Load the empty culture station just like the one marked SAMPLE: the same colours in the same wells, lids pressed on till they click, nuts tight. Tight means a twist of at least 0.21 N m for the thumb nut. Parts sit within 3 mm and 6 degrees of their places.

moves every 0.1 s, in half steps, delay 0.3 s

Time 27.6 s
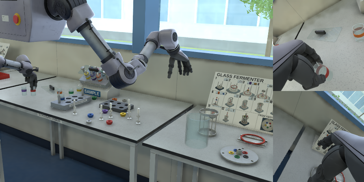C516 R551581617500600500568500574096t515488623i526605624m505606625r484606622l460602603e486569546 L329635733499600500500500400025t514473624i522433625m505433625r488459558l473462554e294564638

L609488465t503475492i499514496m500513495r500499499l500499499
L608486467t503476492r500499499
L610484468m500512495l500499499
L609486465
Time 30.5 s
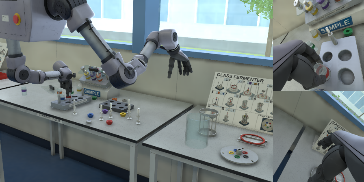C516 R551581617500600500568500574096t515488623i526605624m505606625r484606622l460602603e486569546 L391639715502600501499501400025t515474624i522434625m505433625r488457556l472460551e350585618

Lt500501500i500499500m500499500
hold
Li500499500m500499500
Lt501500500i500499500
Lt500502500i500497500m500497500
Lt500506500i501493500m500493500r500501503l500501502
Lt500508500i501492500m500490500r500501505l500501504
Lt500506500m500494500r500501506l500501505
Lt500502500m500498500r500501506l500501505
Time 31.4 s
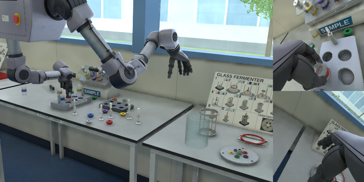C516 R551581617500600500568500574096t515488623i526605624m505606625r484606622l460602603e486569546 L391640714502600501499501400031t515477624i522431626m505431625r488457556l472460551e350585618

Lm500501500r500501505l500501504
L500498500l500501503
L498486502r500501502
L498472502l500500501
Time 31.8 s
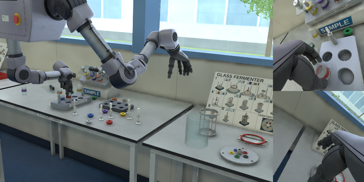C516 R551581617500600500568500574096t515488623i526605624m505606625r484606622l460602603e486569546 L391640714502600501499501400046t515484624i523423626m505422625r489459562l473461556e350585618

L493454508500504500500l500500501
L489444517500508500500
L473448540500518500500
L460462561498526502500
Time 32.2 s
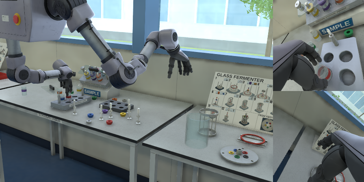C516 R551581617500600500568500574096t515488623i526605624m505606625r484606622l460602603e486569546 L390637715502600501499501400045t515483624i523423626m505423625r489460566l473462559e349585618

L449486575498532502500
L446508579500532502500
L445526576500532500500
L447532575500532500500
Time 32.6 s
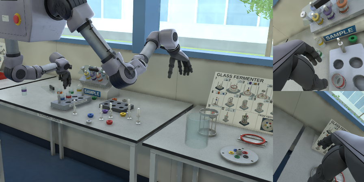C516 R551581617500600500568500574096t515488623i526605624m505606625r484606622l460602603e486569546 L385627722502600501487501401045t515483624i523423626m505423625r489460566l473462560e341585627

L453532569500530500500
L460528561502526500500
L471524544502518500500
L480520529500512500500
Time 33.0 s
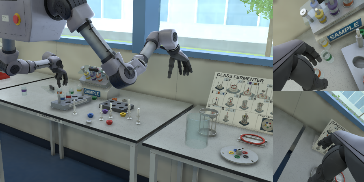C516 R551581617500600500568500574096t515488623i526605624m505606625r484606622l460602603e486569546 L374631738501600499464500407045t515483624i523423626m505423625r489460566l473462560e329579643

L491512513
hold
L500500500
hold
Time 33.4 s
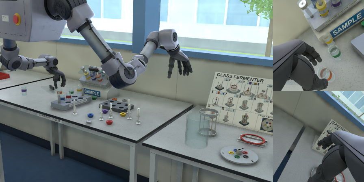C516 R551581617500600500568500574096t515488623i526605624m505606625r484606622l460602603e486569546 L367636748500600499450500413045t515483624i523423626m505423625r489460566l473462560e328574653

L500502500
L500510500502500502500
L500522500
L500526498
L500524498
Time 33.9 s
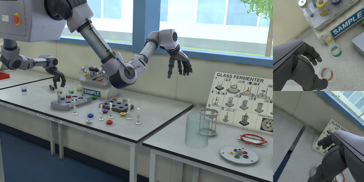C516 R551581617500600500568500574096t515488623i526605624m505606625r484606622l460602603e486569546 L367637749500600500450500413045t515483624i523423626m505423625r489460566l473462560e328574653

L500520500
L500512502
L500506502
L500502500
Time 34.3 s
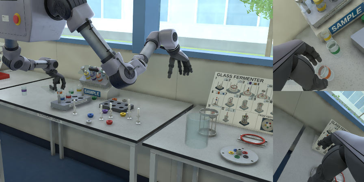C516 R551581617500600500568500574096t515488623i526605624m505606625r484606622l460602603e486569546 L367641749499600500450500413045t515483624i523423626m505423625r489460566l473462560e330575653

hold
hold
Lt500498500i500502500m500502500
Lt500495500i499506500m500505500
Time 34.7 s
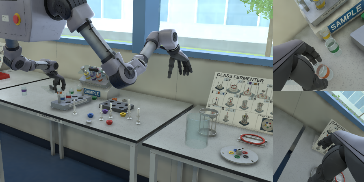C516 R551581617500600500568500574096t515488623i526605624m505606625r484606622l460602603e486569546 L367643749500600500450500413045t515483624i523423626m505423625r489460566l473462560e331575653

Lt500492500i499509500m500508500
Lt500490500i499510500m500510500
Lt500491500i499506500m500505500
Lt500502500i500501500m500505500
Lt502485496i499510497m500507497r500500499l500500499
